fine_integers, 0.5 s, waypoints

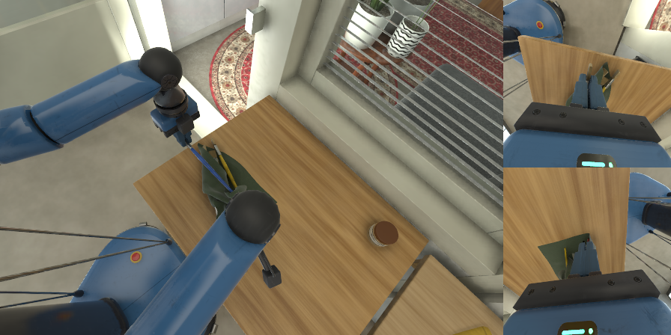R 379 -144 109, 0 4 -100, -100 0 0, 2. L 431 151 98, 1 -7 -100, 100 5 0, 7. Base. Camera 293 -200 679, 35 27 -90, 76 -65 9
37929,-14363,10950,-21950,22041,411,179,43097,15076,9827,21311,22388,-659,750,0,0,0

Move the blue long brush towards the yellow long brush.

36779,-14169,11150,-21993,21991,402,17,41354,19194,11827,21234,22500,-667,0,1,31,2
